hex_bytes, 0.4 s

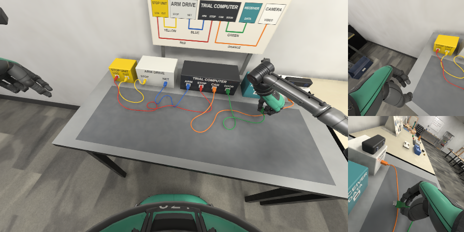R 407 470 383, 6 99 13, 91 0 -42, 8, tips 13 33 125, 25 58 126, 6 56 126, -10 43 56, -22 42 51. L -400 288 309, 32 95 3, 69 -21 -69, 20, tips 15 -29 124, 24 -64 126, 6 -64 125, -10 -40 66, -21 -39 60. Base. Head 0 49. Camera 527, 0 80 59, 100 0 0

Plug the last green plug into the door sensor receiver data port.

8BB7CC8287F77F280DFFF800800800800800800800800800800800800800800800800800800800800800C9D800800800800800800800800800800800800800800800800800800800800
